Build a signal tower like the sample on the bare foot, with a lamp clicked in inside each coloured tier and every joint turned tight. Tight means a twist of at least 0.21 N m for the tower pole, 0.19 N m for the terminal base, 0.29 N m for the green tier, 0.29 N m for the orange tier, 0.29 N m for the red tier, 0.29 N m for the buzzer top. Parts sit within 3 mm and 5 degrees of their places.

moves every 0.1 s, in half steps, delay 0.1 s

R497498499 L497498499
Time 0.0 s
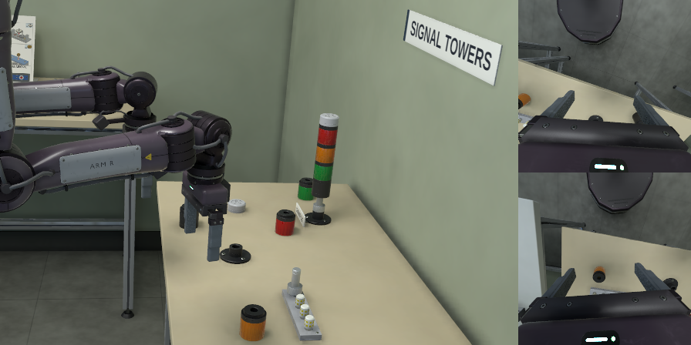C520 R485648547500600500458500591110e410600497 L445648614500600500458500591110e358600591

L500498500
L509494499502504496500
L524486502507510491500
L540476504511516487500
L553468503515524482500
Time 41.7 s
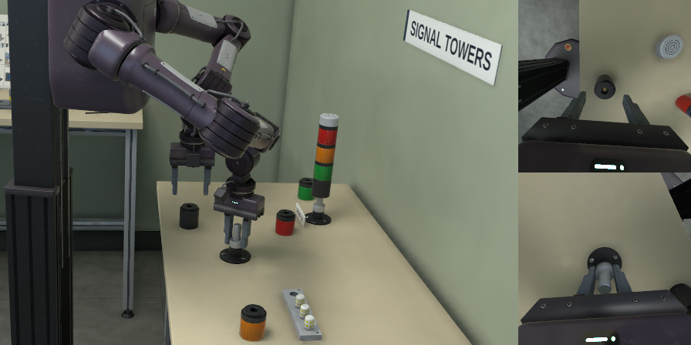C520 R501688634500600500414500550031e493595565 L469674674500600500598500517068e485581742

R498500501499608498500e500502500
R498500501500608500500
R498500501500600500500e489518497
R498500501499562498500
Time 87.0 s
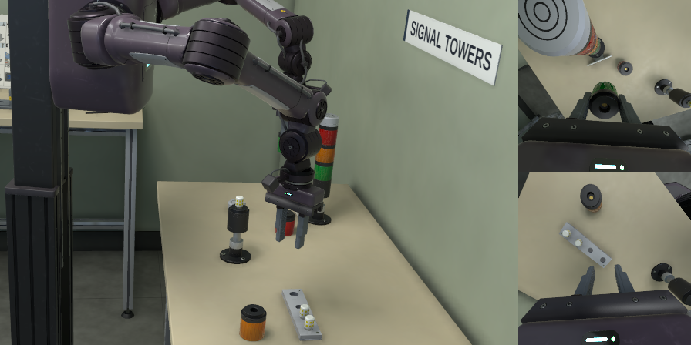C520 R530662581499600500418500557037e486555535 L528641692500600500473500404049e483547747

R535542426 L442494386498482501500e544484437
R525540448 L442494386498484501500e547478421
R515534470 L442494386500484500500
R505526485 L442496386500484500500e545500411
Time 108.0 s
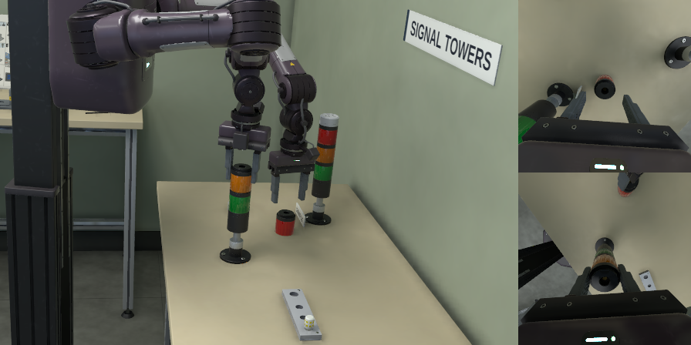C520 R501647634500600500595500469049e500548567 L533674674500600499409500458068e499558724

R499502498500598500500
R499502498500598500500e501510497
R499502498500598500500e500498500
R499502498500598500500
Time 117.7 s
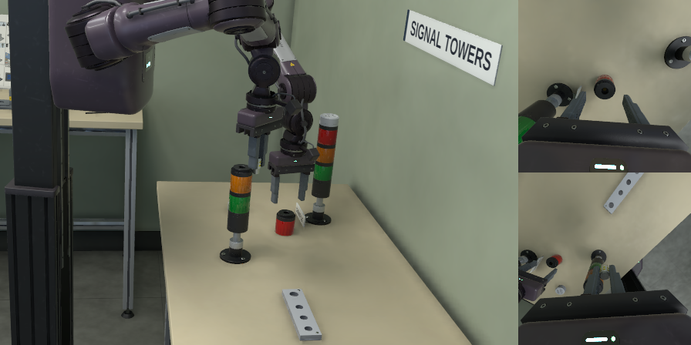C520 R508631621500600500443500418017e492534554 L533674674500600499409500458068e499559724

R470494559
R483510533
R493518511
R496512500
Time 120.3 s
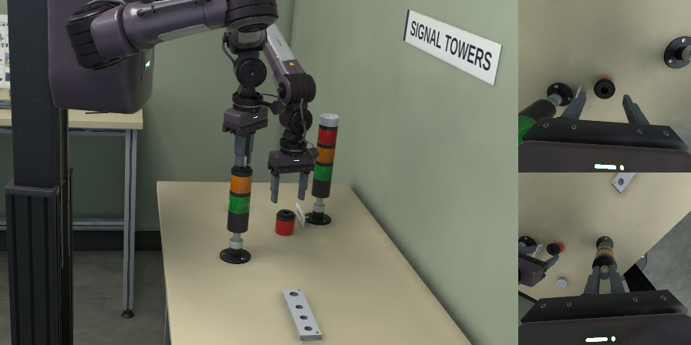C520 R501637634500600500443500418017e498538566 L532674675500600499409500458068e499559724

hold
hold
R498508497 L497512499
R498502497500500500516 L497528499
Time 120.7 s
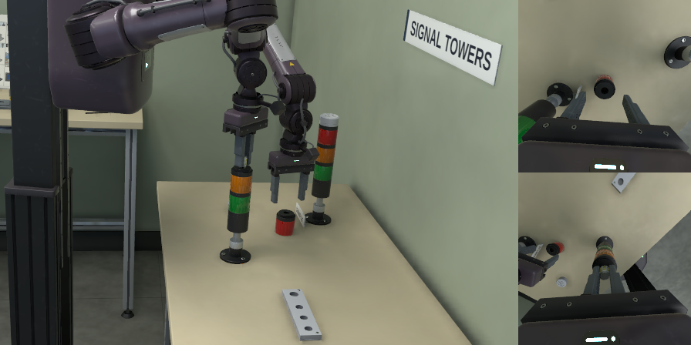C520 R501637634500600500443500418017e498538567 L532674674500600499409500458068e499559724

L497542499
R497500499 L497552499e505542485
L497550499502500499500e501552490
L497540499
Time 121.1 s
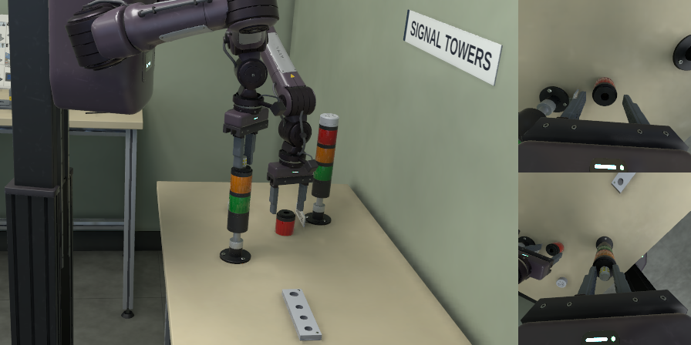C520 R502637634499600500443500418033e498538566 L532683675500600500409500458068e500565722

L497528499
L497518499500500500460e499522494
L497510499500500500460
L498502501500500500460
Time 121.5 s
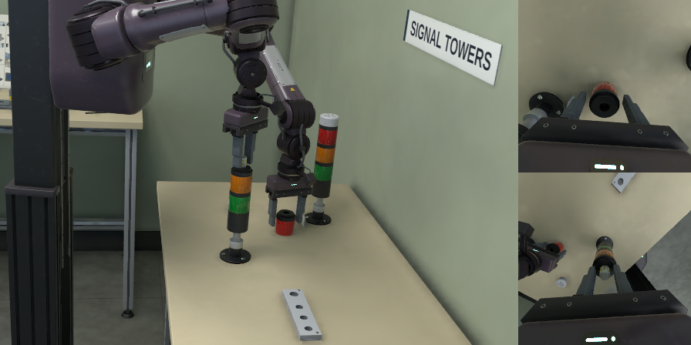C520 R501637634500600500443500418033e498538566 L532690674500600500409500458068e500572721

hold
L497498499500500500460
L497500499500500500490
L497498499500500500490
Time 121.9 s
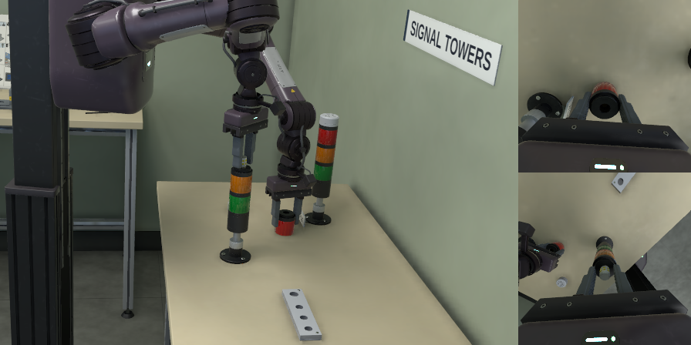C520 R501637634500600500443500418033e498538566 L532691675500600500409500458049e500572721

L497498499500500500490
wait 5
R497486499 L499478498
R498470497499500498536 L498456497500498500500
R498452492e486470488 L493430492500490500500
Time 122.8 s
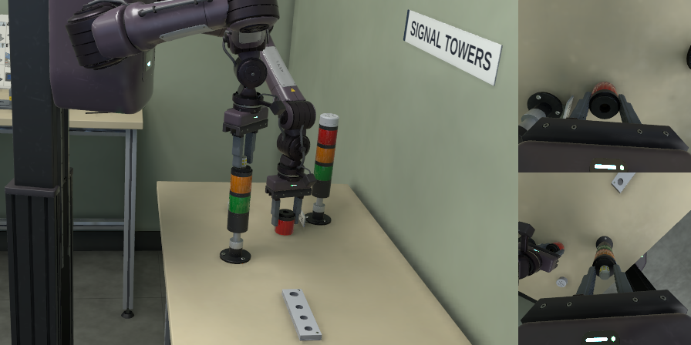C520 R501636634499600500443500418033e497537566 L532689674500600500409500458049e500571722

R497442483e479464475 L484408484500480500500
R498446464 L476396470502472499500
R498460445 L468394458500466500500
R502478429e464480435 L463396450501462502500
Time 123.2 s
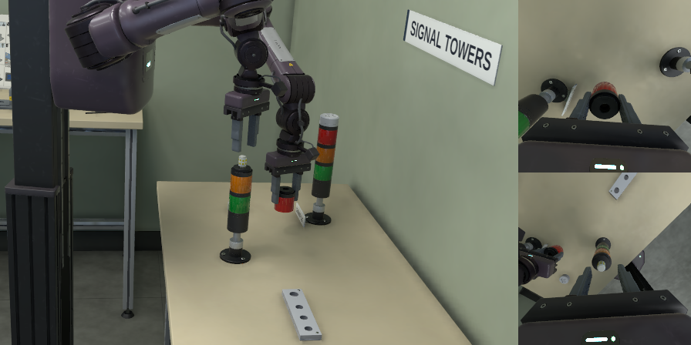C520 R501625630500600499443500418055e493530561 L529670671500600500416500446049e498562726

R503492415e455478431 L459398446501462502500e506456483
R501504400e449494418 L454402441501460502500e507432468
R500512391e445514411 L453404440501460502500e505416458
R500518386500500500500e441526412 L451404441501460502500e499416454
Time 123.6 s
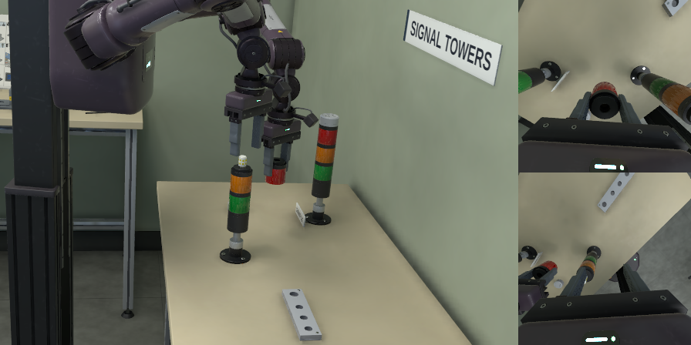C520 R502623611500600500443500418069e483527544 L521648659500600500436500423049e499551724

R501522383e436532415 L451404441500460500500e491420454
R501522388e433536426 L451410441500462500500e489428453
R501522392e433538437 L452416442501464502500e484430449
R500518409e443540450 L455434448501470502500e486448453
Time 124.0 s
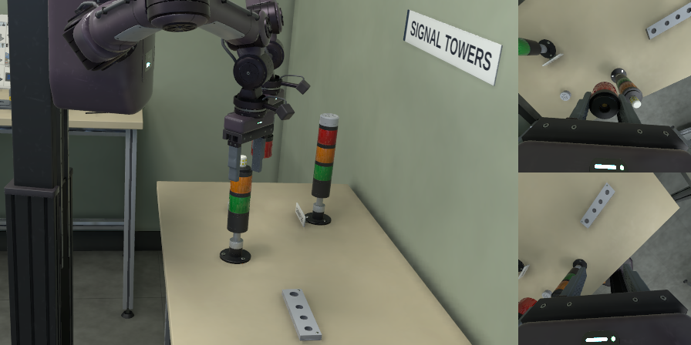C520 R503627586500600501443501418069e468534525 L511627646501600500462500408049e497533715

R499512428e455536464 L460456452498478501500e489462458
R501508451 L470490464498484501500e494476462
R502506471 L480518477498488501500e505500469
R500502488 L489530490e511514479
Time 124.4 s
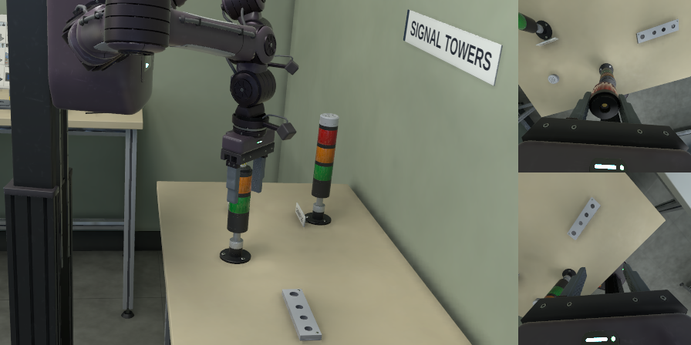C520 R503631569500600501443501418069e457542516 L502618635500600501479500402049e494523705

L497526499
L497514502
hold
hold
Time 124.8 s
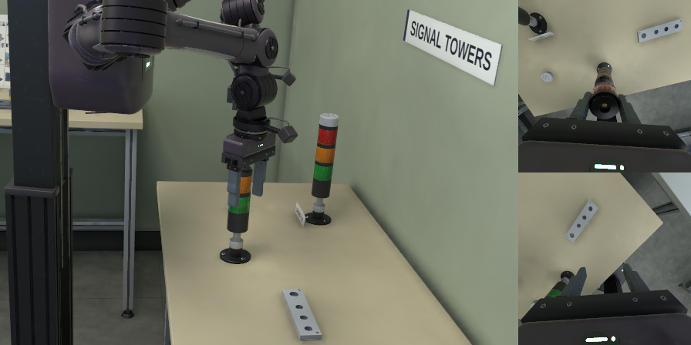C520 R504631567500600500443500418069e456542515 L501623633499600500482500402049e496525703

hold
hold
L499500503
R499498505 L500500504
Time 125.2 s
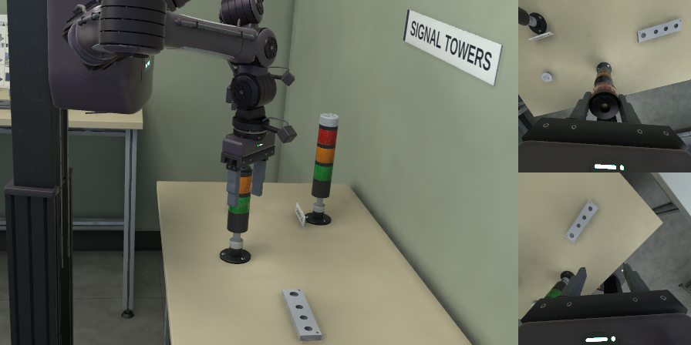C520 R504631567500600500443500418069e456542515 L501623633500600500482500402049e496525703

R499498505 L499500505
hold
L498500504
hold
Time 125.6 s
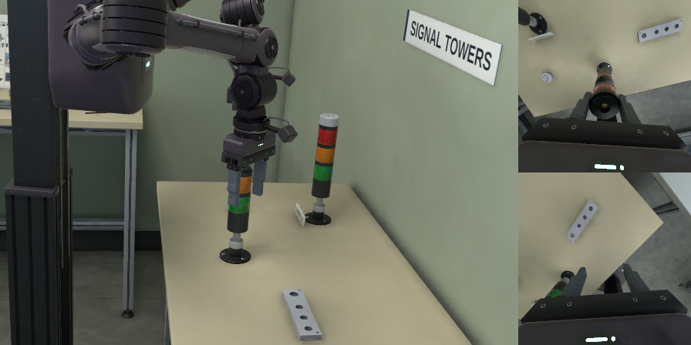C520 R504631567500600500443500418069e456542515 L501623634500600500482500402049e496525703

hold
L498516501
L498532501
L498538501
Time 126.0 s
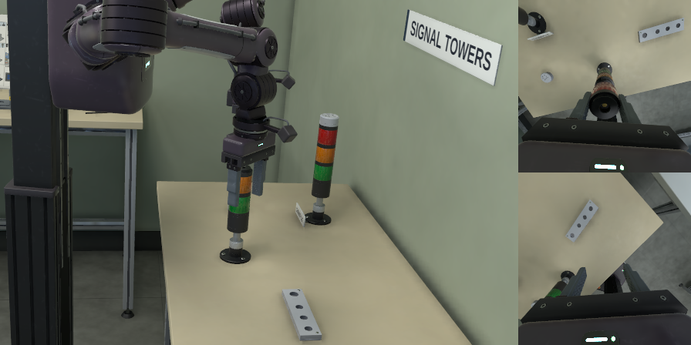C520 R504631567500600500443500418069e456542515 L501626634499600500482500402049e496526703

L498536504
L497526502
L497514502
L498510504
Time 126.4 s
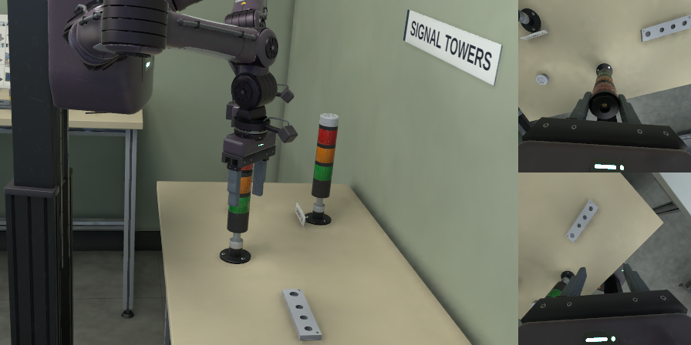C520 R504631567500600500443500418069e456542515 L502633634500600500482500402049e499531701

L498510504502506499500
L498506501502540499500
L499506503500578500500e492482486
L499506503500596500500
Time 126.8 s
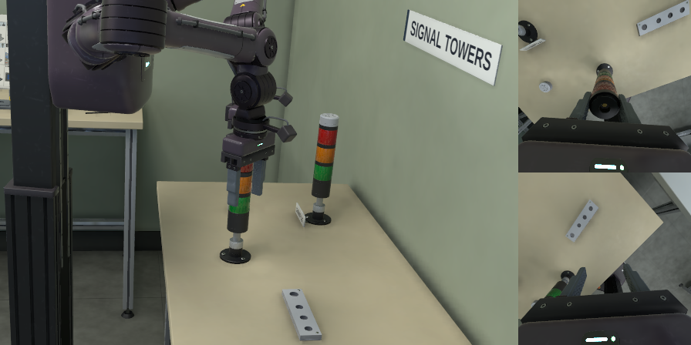C520 R504631567500600500443500418069e456542515 L501634634500600500461500408049e499531700

L498506504499598498500
L497506502499598498500
L498506501500598500500e488478479
L499506503500598500500
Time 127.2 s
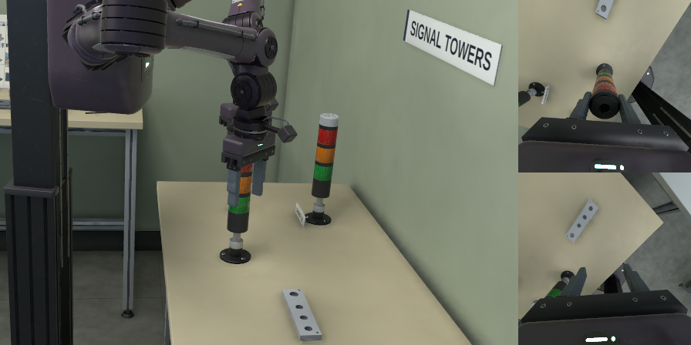C520 R504631567500600500443500418069e456542515 L501634634500600500409500458049e496525698

L497504502499598498500
L497504502499598498500
L499504503500598500500e485478479
L498504501500600500500
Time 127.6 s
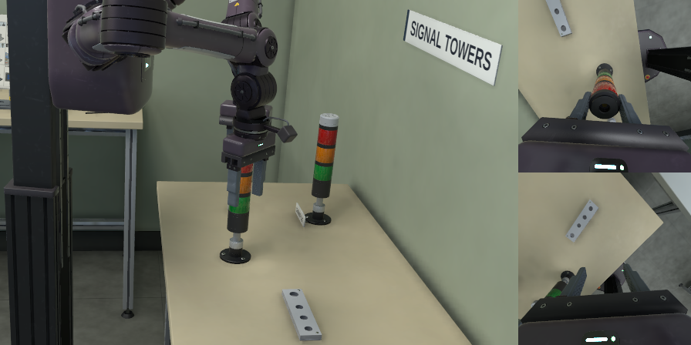C520 R504631567500600500443500418069e456542515 L501634634500600500404500528049e493520694

L497502502500606500500
L499502505500590500500
L500502504500564500500
L500502504500540500500
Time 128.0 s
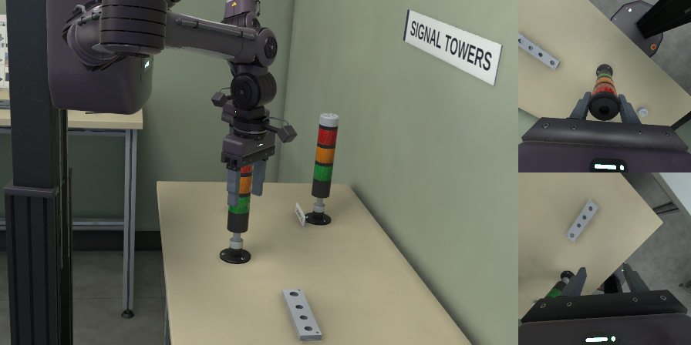C520 R504631567500600500443500418069e456542515 L501634633500600500436500577049e490516691

hold
R499498503
hold
L500502504500510500515
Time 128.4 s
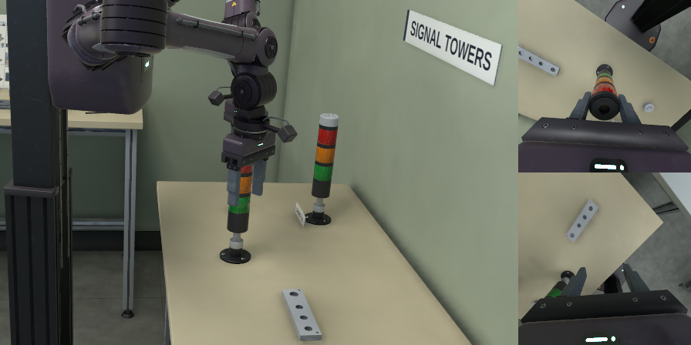C520 R504631567500600500443500418069e456542515 L501634633500600500443500582049e489515691

hold
hold
hold
L499502503
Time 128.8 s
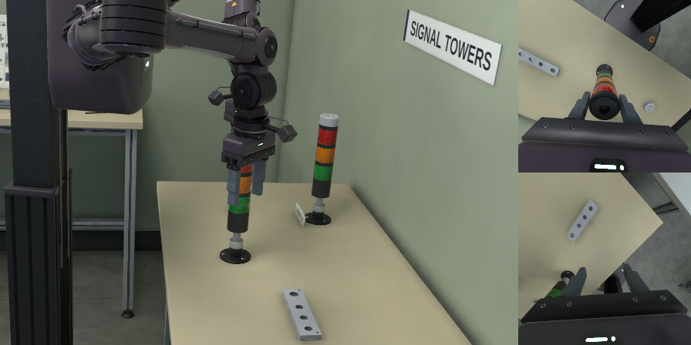C520 R504631567500600500443500418069e456542515 L501635634500600500445500583060e489515691

hold
L496494500
L497476502
L498456504500500500504
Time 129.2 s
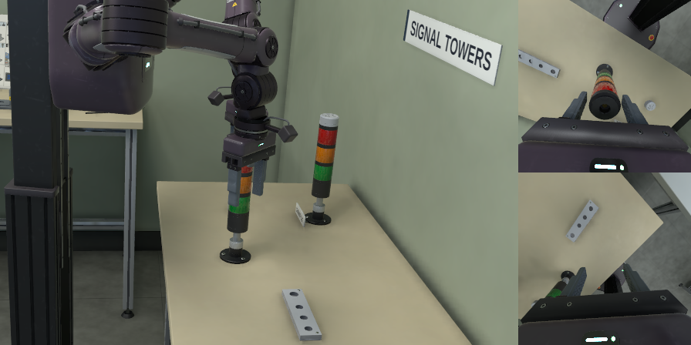C520 R504631567500600500443500418069e456542515 L501634634499600500447500585064e489515690

L496442514500494500500e472468523
L497444527500486500500
L498470548500482500500
L497504567500480500500
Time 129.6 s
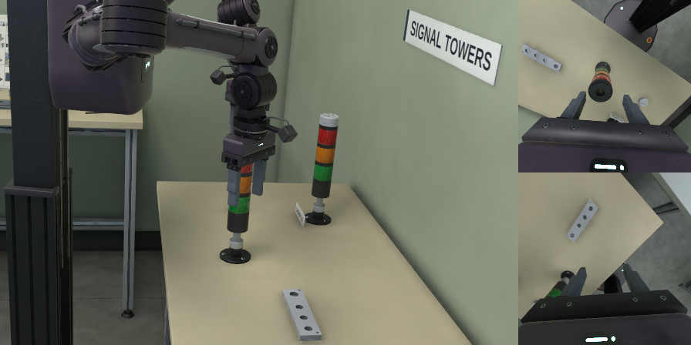C520 R504631567500600500443500418069e456542515 L501623637500600500441500581068e483508696

L497536585500474500500
L498558599500468500500e520536569
L497572602500464500500e533572592
L495576603500462500500e533602611
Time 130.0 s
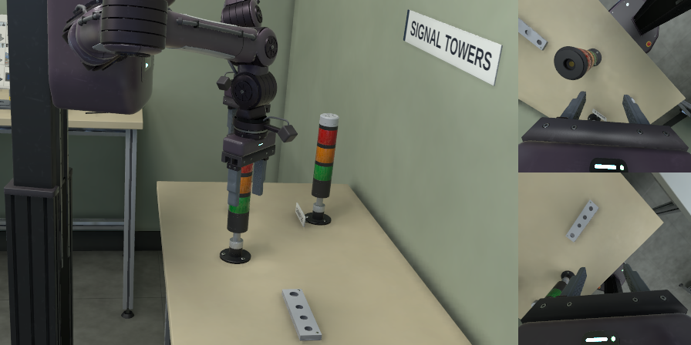C520 R504631567500600500443500418069e456542515 L501632657500600500425500566068e484512711

L495578603502460499500e518616617
L494578601502460499500e495620614
L494578601502462499500e472622610
L496578600502462499500e448616605
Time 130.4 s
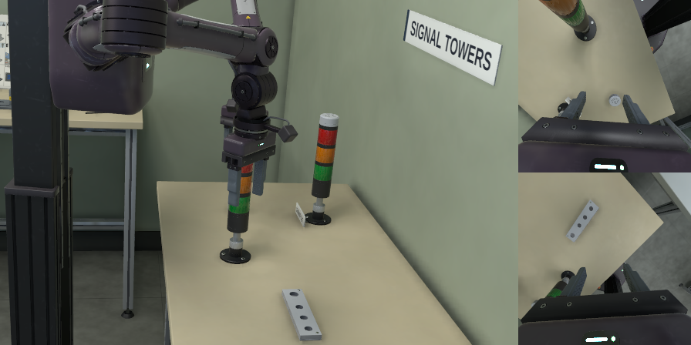C520 R504631568500600500443500418069e456543515 L500650679499600500409500541068e487536737

L498582594500464500500e435606587
L497582590502468499500e437584563
L497576574502474499500e452558540
L498564552499480498500e465540523
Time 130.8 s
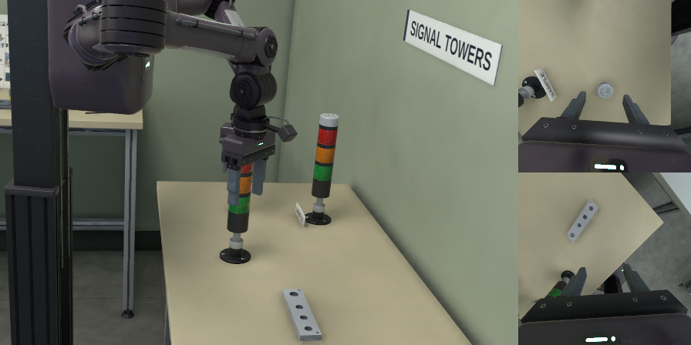C520 R504631568500600500443500418069e456543515 L500668700499600500401499515068e474559756

L498548529e483528507
L498532513502496499500
L499514503
hold
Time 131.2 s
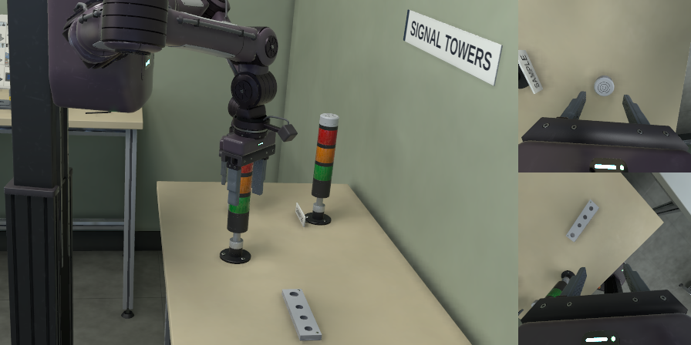C520 R504631568500600500443500418069e456542515 L500678706500600500400500508068e469566759

hold
hold
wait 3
L499498498
hold
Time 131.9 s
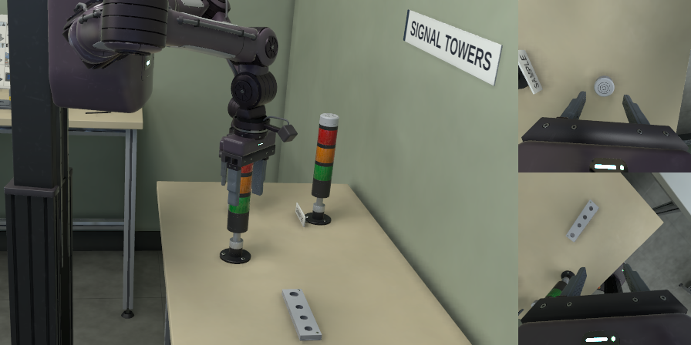C520 R504631568500600500443500418069e456542515 L500678705500600500400500508068e470566759

hold
L497498499
hold
L498506501
L499520503
L498536501
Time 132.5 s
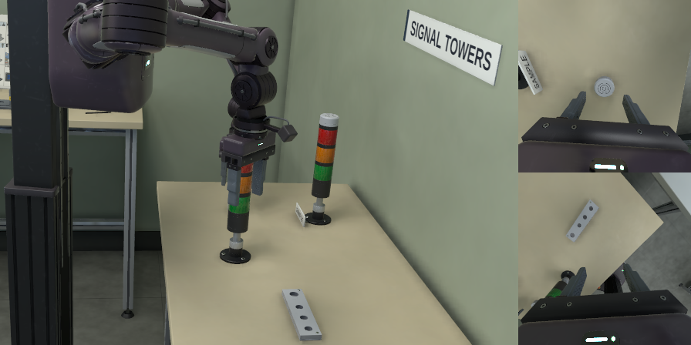C520 R504631568500600500443500418069e456542515 L500678705500600500400500508068e470566758

L498548501
L498552501
L498548501
L497536499
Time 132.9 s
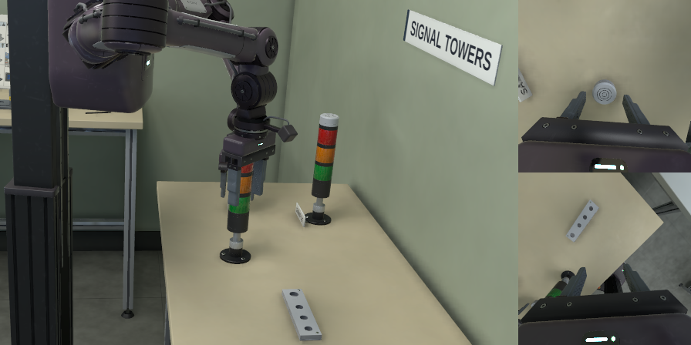C520 R504631568500600500443500418069e456542515 L500688705500600500400500508068e473571756

L497524499
L498512501499500498460
L498504501500500500460
L498500501500500500460
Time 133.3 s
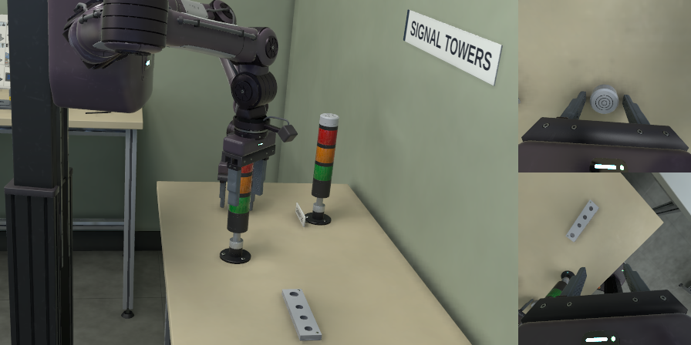C520 R504631568500600500443500418069e456542515 L500695705500600500400500508068e474574754

hold
L499500498500500500460
L499500498500500500460
L498500501500500500490
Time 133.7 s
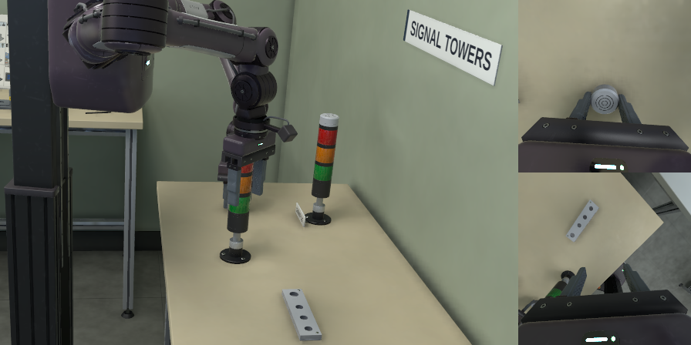C520 R504631568500600500443500418069e456542515 L500695705500600500400500508049e475574754

L498500501500500500490
L498500501500500500490
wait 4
L498478501
L499454498
L499426487500492500500
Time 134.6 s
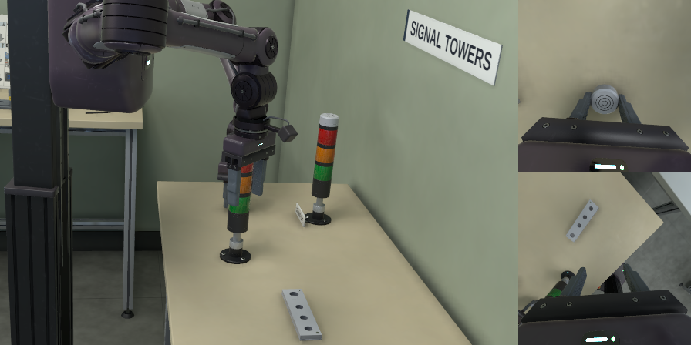C520 R504631568500600500443500418069e456542515 L500693705500600500400500508049e474573755

L498406473500482500500
L499396454500476500500e509464499
L498396438500472500500e528466481
L498400427501470502500e544468472
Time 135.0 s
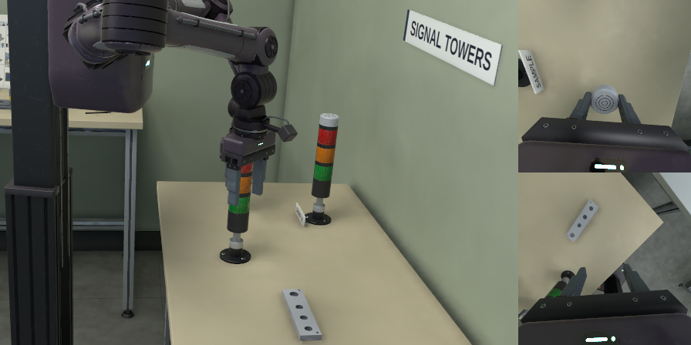C520 R504631568500600500443500418069e456542515 L500674700500600499400500497049e472566757

Re503496501 L501406418501468502500e553468457
L500410414500466500500e561450443
L498412413500466500500e560432432
L498412413500466500500e553412420
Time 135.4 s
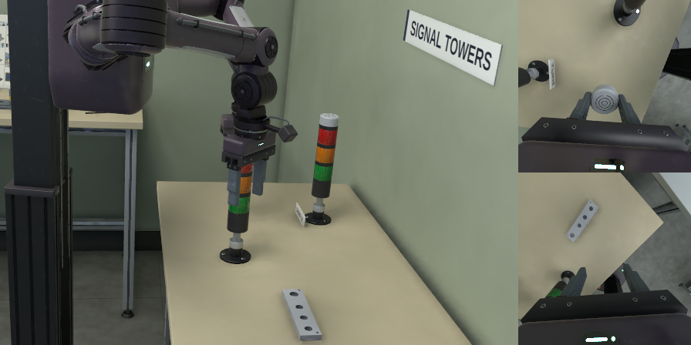C520 R504631568500600500443500418069e456542515 L500653682500600500404500472049e483557748

L498412413501466502500e541402416
L499412415501466502500e527412417
L500414414498466501500e513420420
L500414414497468499500e506432424
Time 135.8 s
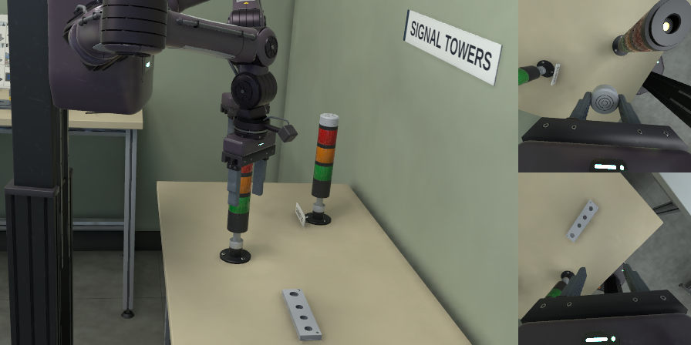C520 R504631567500600500443500418069e456542515 L501633663500600501414500448049e492537730

L499420415500470500500e501440423
L499436419500474500500e496448423
L500456426500478500500e502470432
L499490443498484501500e511498445
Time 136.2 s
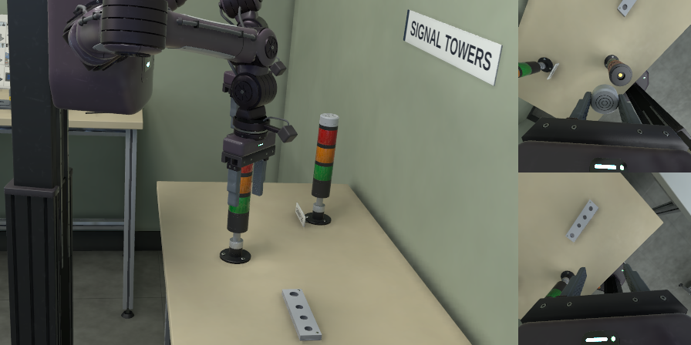C520 R504631567500600500443500418069e456542515 L501616643500600501428500430049e492523713

L498522462497488499500
L500532481
L498528497
L498514501500500500500
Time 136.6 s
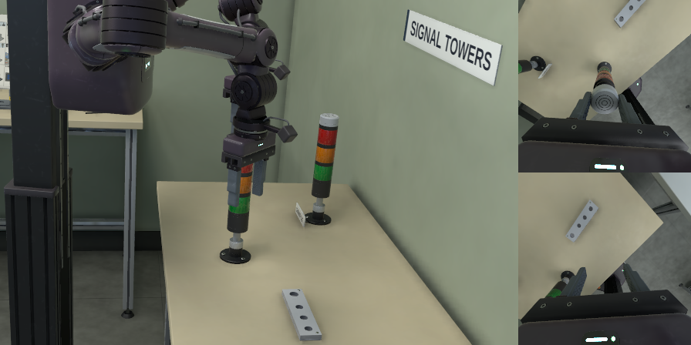C520 R504631567500600500443500418069e456542515 L501619634500600500435500424049e495524704

hold
hold
hold
hold
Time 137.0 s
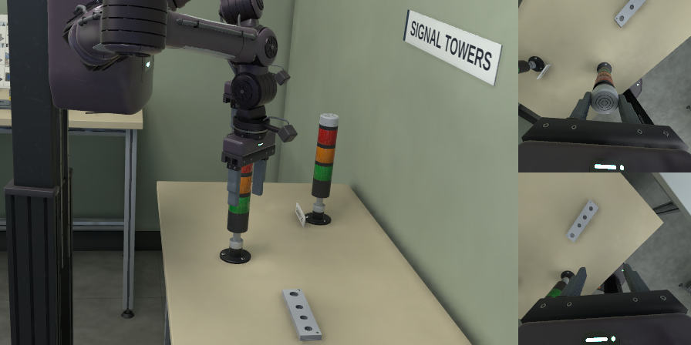C520 R504631567500600500443500418069e456542515 L501621633500600500435500424049e495525703

L498500504
L498506504
L498518504
L498522504
